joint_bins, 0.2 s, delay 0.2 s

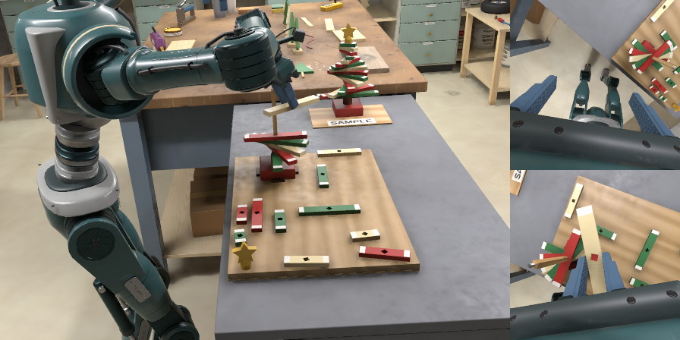R joints 111 60 -105 127 -101 74 61, 438 -208 247, 41 6 -91, 15 -99 0, 23. L joints 114 30 -75 94 -65 114 -107, 402 112 431, 0 0 -100, 0 -100 0, 110. Torso joints 459. Base. Camera -139 -1273 708, 36 81 -47, 90 -44 -7

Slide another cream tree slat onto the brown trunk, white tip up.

133 114 134 128 135 139 153 30 128 128 128 128 128 128 128 255 128 128 128 128
